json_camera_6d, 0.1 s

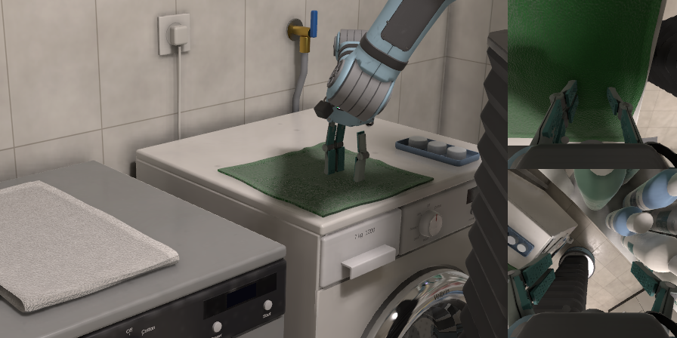R 752 -290 1717, -1 95 33, 100 3 -5, 120. L 176 -3 1600, -2 94 33, 66 26 -70, 50. Camera 1405, 1 -95 -33
{"right": {"position": [0.752, -0.290, 1.717], "rotation": [0.051, -0.324, 0.945, 0.999, 0.027, -0.045], "gripper": 0.120}, "left": {"position": [0.176, -0.003, 1.600], "rotation": [0.747, -0.210, 0.630, 0.664, 0.259, -0.701], "gripper": 0.050}}

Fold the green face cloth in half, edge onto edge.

{"right": {"position": [0.752, -0.290, 1.718], "rotation": [0.051, -0.325, 0.944, 0.999, 0.027, -0.045], "gripper": 0.120}, "left": {"position": [0.173, -0.011, 1.587], "rotation": [0.749, -0.206, 0.630, 0.662, 0.252, -0.705], "gripper": 0.047}}
